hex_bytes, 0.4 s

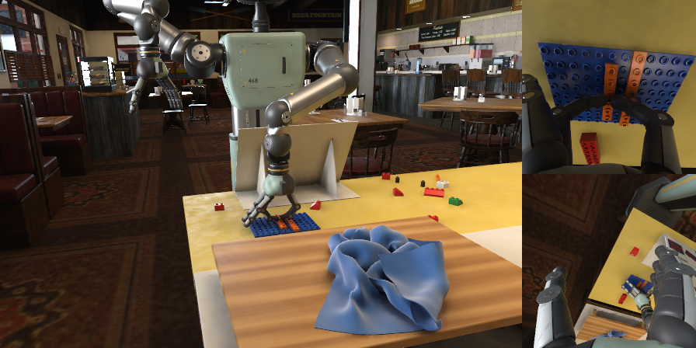R -334 101 1229, 0 100 0, 74 0 67, 126, tips 0 -75 145, 23 74 147, 0 74 147, -23 74 147. L 41 434 1064, 0 100 0, 98 0 22, 3, tips 0 11 129, 23 -100 131, 0 -10 131, -23 -103 129. Base. Camera 450, -1 26 97, 100 3 0

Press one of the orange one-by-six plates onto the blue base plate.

8048037FE80080080000080080080080080080080080080080080080080380087980080A801FB48008008008008008008008137EE800808814800800800
